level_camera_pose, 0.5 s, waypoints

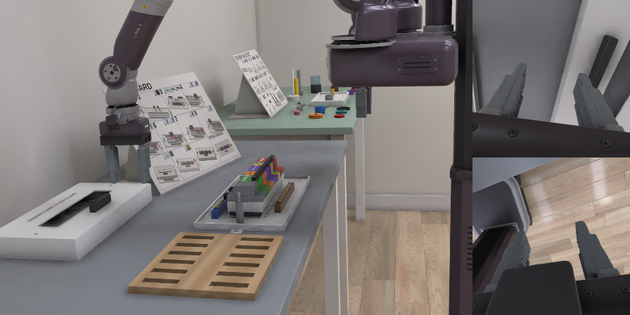R 354 295 1775, 0 100 0, 40 0 92, 58. L -244 319 1261, 1 100 0, -97 1 24, 58. Base. Camera 427, -1 22 97, 100 6 0
R589574694500600500540500592058 L439580565501600500403501524058 B500500500

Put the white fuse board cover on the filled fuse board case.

L422586566500600500403500524058
